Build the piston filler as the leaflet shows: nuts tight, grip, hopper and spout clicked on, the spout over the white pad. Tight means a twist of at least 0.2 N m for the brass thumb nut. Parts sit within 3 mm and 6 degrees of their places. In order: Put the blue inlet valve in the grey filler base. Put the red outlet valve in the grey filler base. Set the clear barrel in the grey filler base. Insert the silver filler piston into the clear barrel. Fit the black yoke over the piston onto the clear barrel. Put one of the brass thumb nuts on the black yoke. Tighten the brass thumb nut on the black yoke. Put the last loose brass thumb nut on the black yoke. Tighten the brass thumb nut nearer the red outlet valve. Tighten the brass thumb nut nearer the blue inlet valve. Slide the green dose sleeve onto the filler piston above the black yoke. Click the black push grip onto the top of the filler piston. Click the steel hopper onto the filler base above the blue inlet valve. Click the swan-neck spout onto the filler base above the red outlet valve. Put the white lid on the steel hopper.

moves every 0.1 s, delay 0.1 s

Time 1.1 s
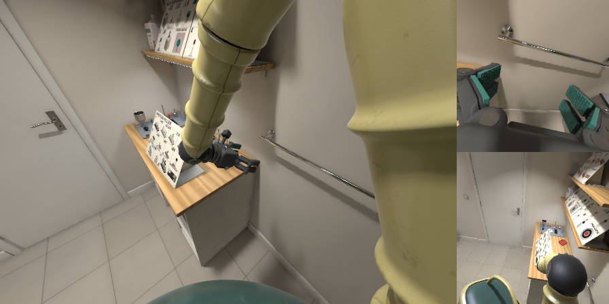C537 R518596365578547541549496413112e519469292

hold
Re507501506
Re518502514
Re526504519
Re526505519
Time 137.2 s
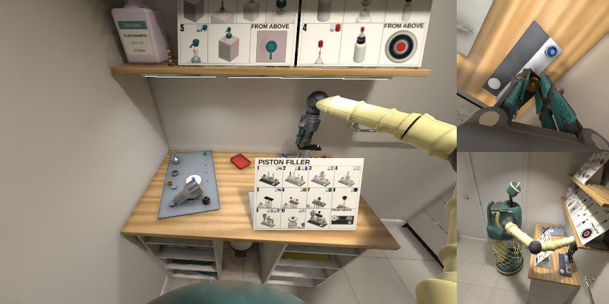C537 R602617425500600500465500594022e652557315

R499499500500513500500
R499499499500526500500
R499499499500538500500e500499500
R499500499500547500500
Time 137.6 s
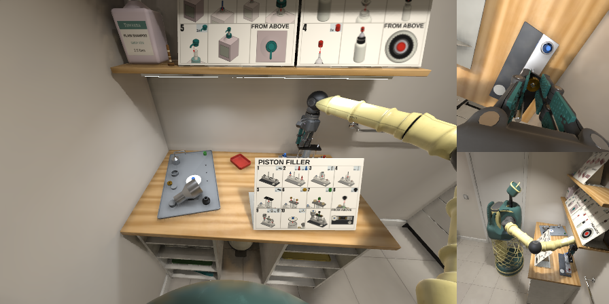C537 R602617425500600500499500600022e652556315

R499499500500552500500
R499499500500552500500
R499499500500551500500e499498501
R499500500500551500500
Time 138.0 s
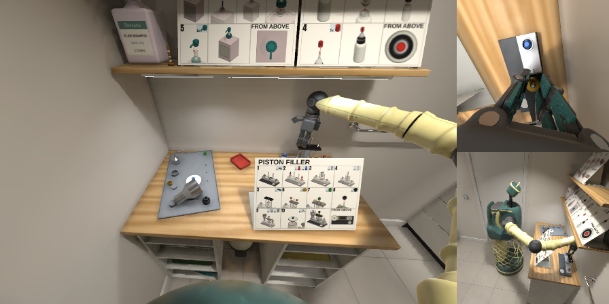C537 R602617425500600500569500572022e651554315

R499500499500553500500
R499500499500553500500
R499500500500553500500
R499500500500552500500e499499501
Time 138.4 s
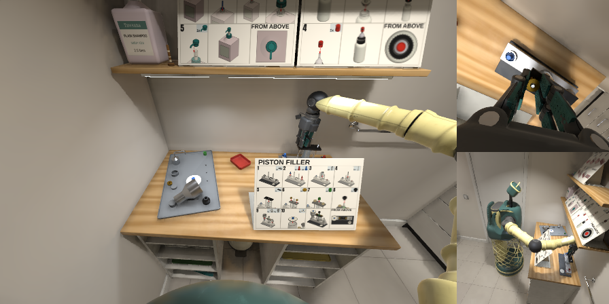C537 R602617425500600500600500501022e651552315

R499500500500552500500
R499500500500552500500
R499500500500552500500
R499500500500552500500
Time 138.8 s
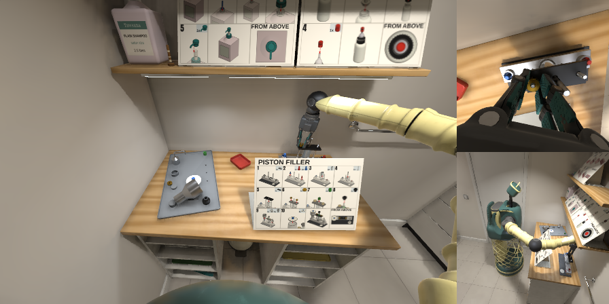C537 R602617425500600500572500430022e650550315

R499500499500552500500
R499500499500552500500e499497500
R499500499500552500500
R499500499500552500500
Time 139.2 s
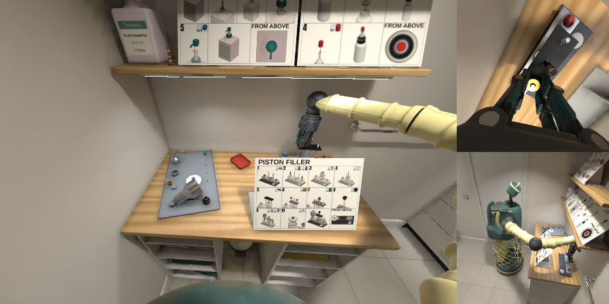C537 R602617425500600500502500400022e650548315

R499500500500550500500
R500500499500542500500
R500499499500532500500
R499499500500517500500
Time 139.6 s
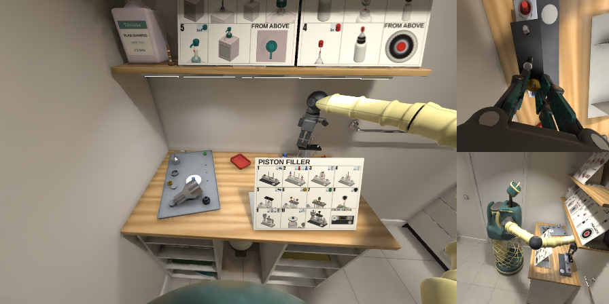C537 R602617425500600500443500418022e649545315

R500499499500505500500
R500499499500501500500
hold
R499499500
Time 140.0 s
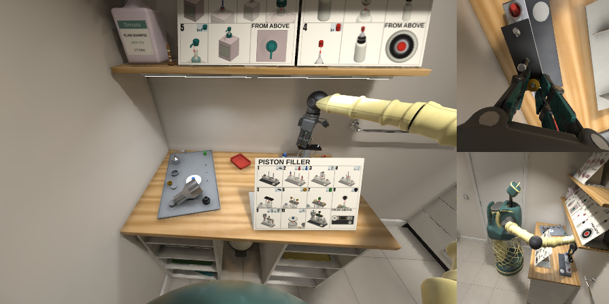C537 R602617425500600500439500421022e649545315

R500499499500500500514
R500499499500500500509
R499499500
hold
R498498500
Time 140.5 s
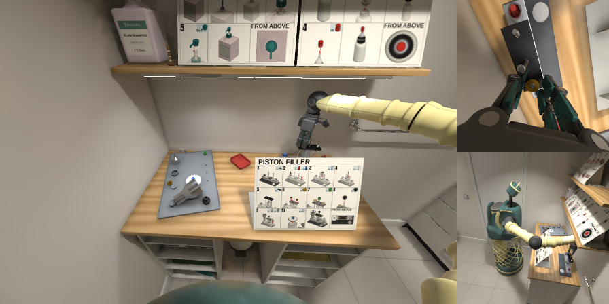C537 R602617425500600500439500421031e649545315

R499489500
R498481500500499500500e499496500
R492482499500495500500e499497500
R484491498500491500500
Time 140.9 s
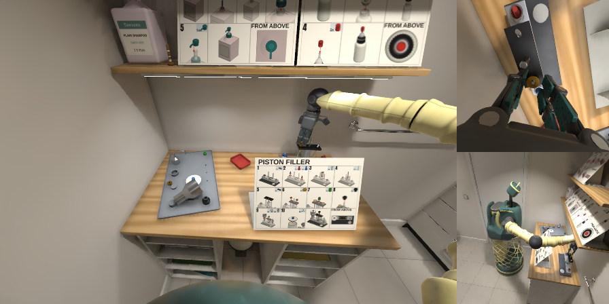C537 R601612425500600500440500420031e648544315

R472502498500485500500
R461510495500478500504
R450513491500470500500
R444512488500466500500
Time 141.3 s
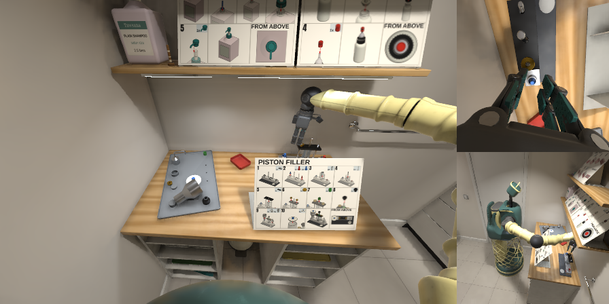C537 R588614423500600500463500407035e644543319

R440510486500463500500e485504516
R439508486500462500500e483504517
R441506486500463500500e481503518
R440506486500463500500
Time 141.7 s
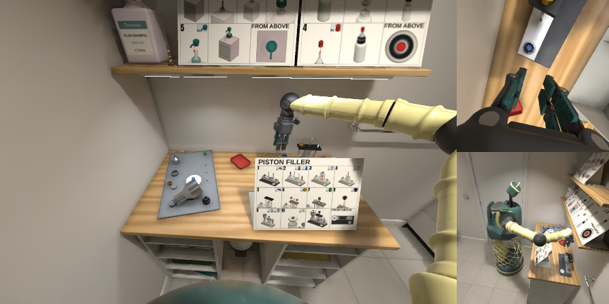C537 R562618417500600500519500402035e637544326

R441508486500462501500
R442510486499462501500
R442511485499462500500
R442509486500463500504e472507521
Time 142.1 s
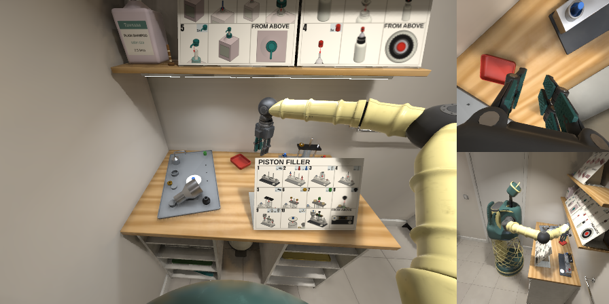C537 R537622411500600500569499428035e625545335

R441509485500463501500
R441511485500463501500
R440511485500462501500
R439510485500462500500
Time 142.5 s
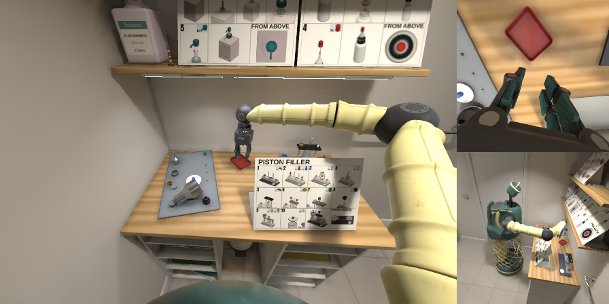C537 R512626405500600500597500476039e611548345

R439509485500463500500e460510520
R441508486500463501500e459513519
R442510486500462501503e458512517
R443510487500463501500e457511515
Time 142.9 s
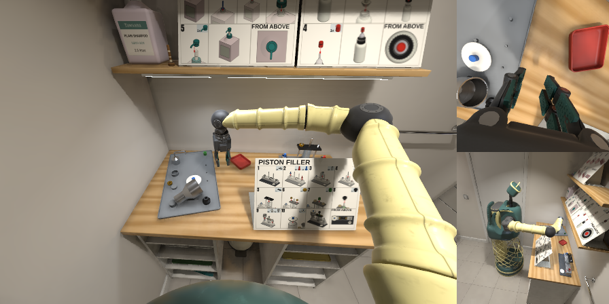C537 R489630400500600500597500525039e597552351

R442509486500463500496e453511514
R441509486500462500500
R440511486500462501500
R439513487500462501500
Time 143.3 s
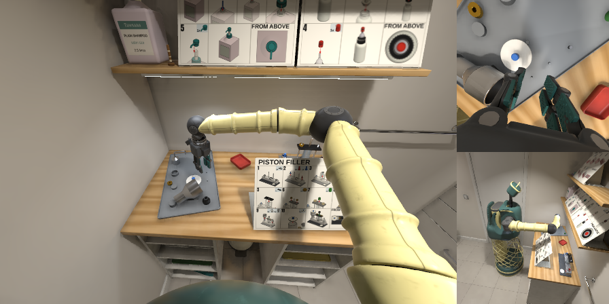C537 R464634394501600499568500573038e576556357

R439512488501463501500
R439511487501463501500
R446510488501466501500
R454509489500470501500
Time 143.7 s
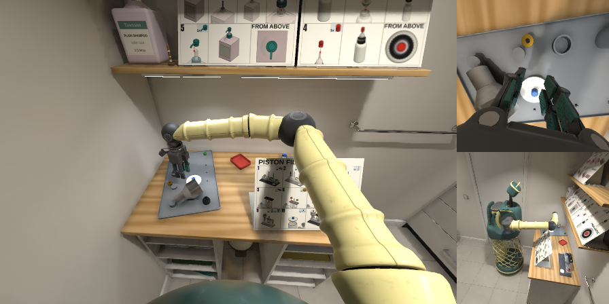C537 R434640387500600500511500599038e547563360

R469508493500480500500
R482506496501489500500
R492503498501494501500
R497501499500497501500
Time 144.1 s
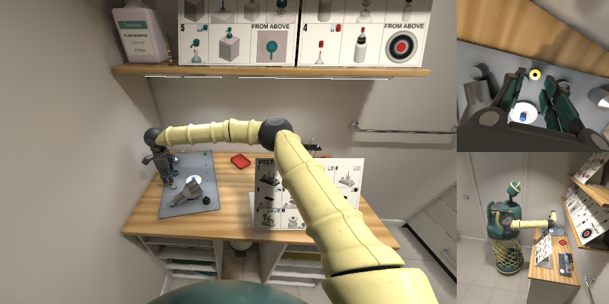C537 R422643384501600500484500599038e538566359

hold
R499500500
hold
hold
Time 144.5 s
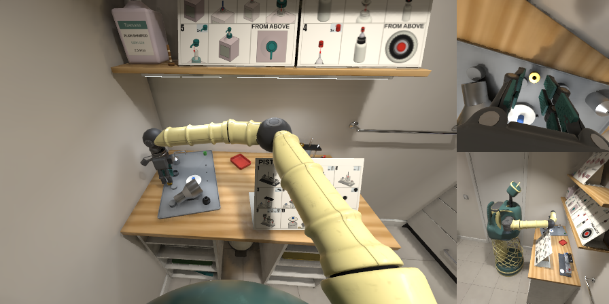C537 R422643384500600500483500599038e538566359

R500507501e499509501
R500514502e499512501
R500518502
R500516501
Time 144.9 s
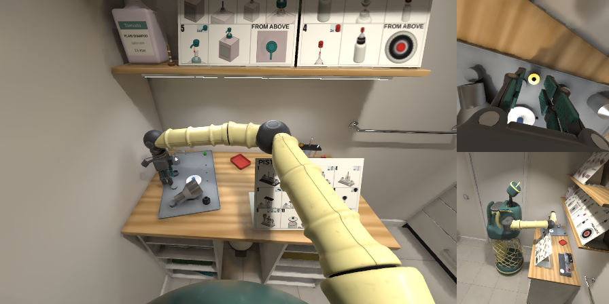C537 R422647385500600500483500599038e537570360

R500512500
R500508500
R499504500
hold
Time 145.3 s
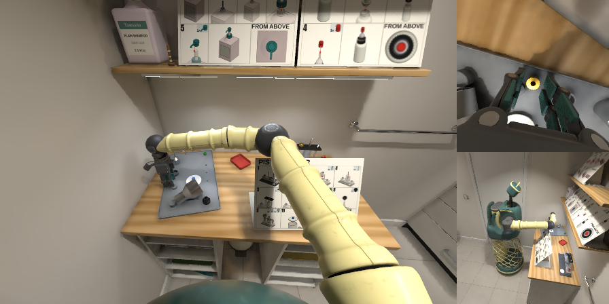C537 R422652385500600500483500599038e537572360

hold
R500501500500500500493
hold
hold
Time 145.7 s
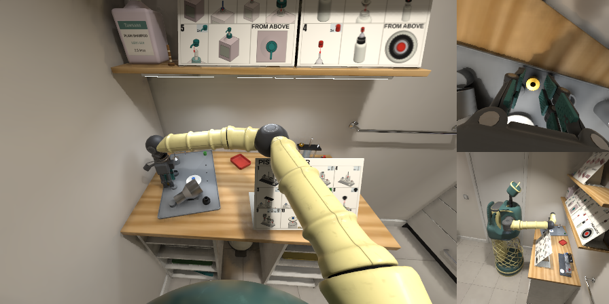C537 R421652385500600499483501599032e537572360

hold
R500501500501500500482
hold
hold
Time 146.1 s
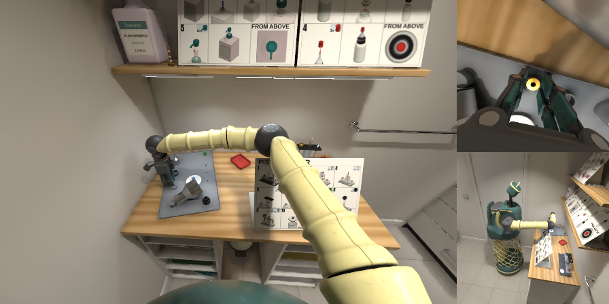C537 R421652385500600500483500599022e537572360

hold
R499500500
R499493500
R499485501
R501481500
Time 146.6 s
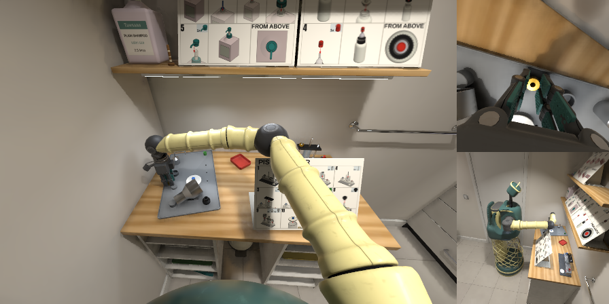C537 R421650385500600500483500599022e537570359

R501483500
R500490500
hold
hold
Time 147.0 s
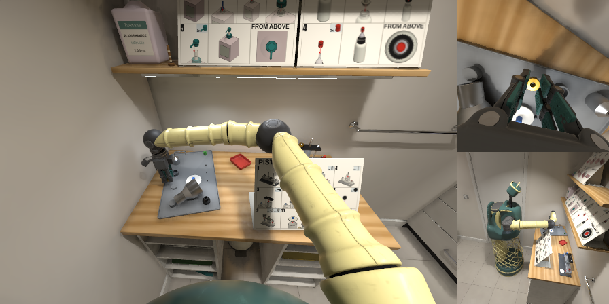C537 R421644385500600500483500599022e537568359

hold
R511495500500498500500
R524490502500496500500
R541486505500494500500
